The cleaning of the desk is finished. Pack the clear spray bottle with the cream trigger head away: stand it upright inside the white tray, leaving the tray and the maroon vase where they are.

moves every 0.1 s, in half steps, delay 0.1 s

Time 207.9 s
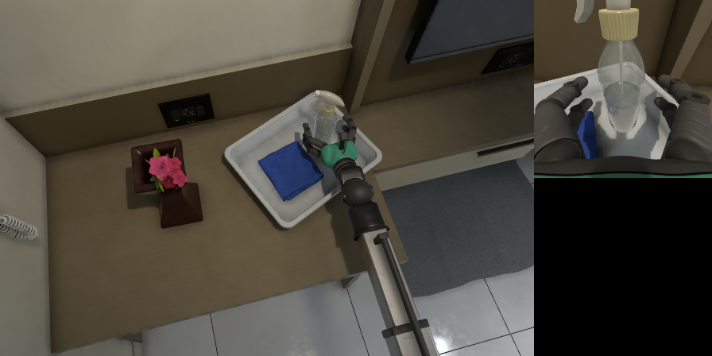C565 R540744403479529593597500522098t519443647i518557647m482557647r482443647e559727322

R513484437508500501500
R517480425510500503500
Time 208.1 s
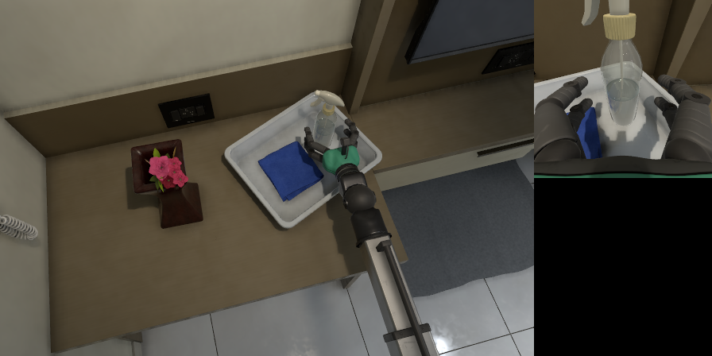C565 R541743398478527594597500522098t519443647i518557647m482557647r482443647e560727316

R518476414512500503500
R518474410514500503500
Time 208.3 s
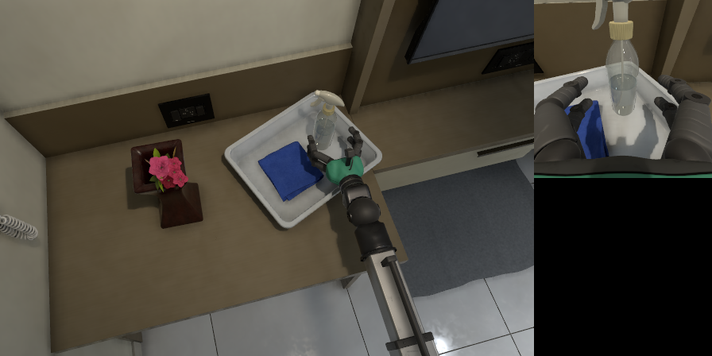C565 R543741390478523595597500522098t519443647i518557647m482557647r482443647e562727307

R520474410514500503500
R520476420512500503500
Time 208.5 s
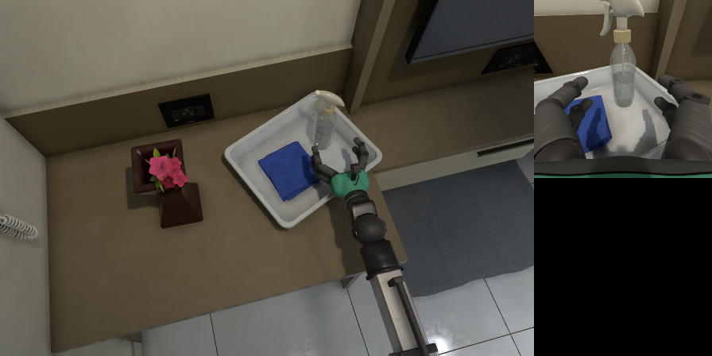C565 R545738380478518596597500522098t519443647i518557647m482557647r482443647e564727297

R516482439510500503500
R509488461506500502500
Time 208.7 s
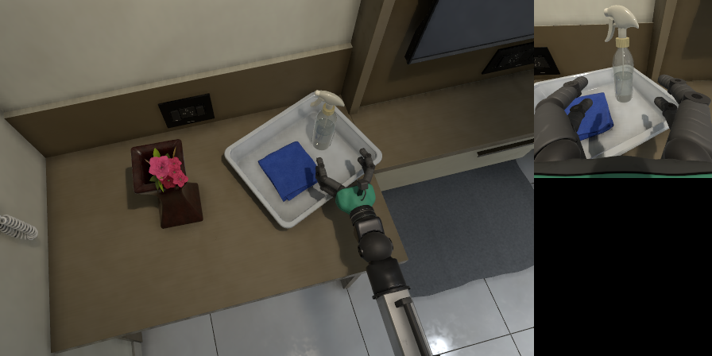C565 R547735371478513597597500522098t519443647i518557647m482557647r482443647e566727287

R505496484
R502498496
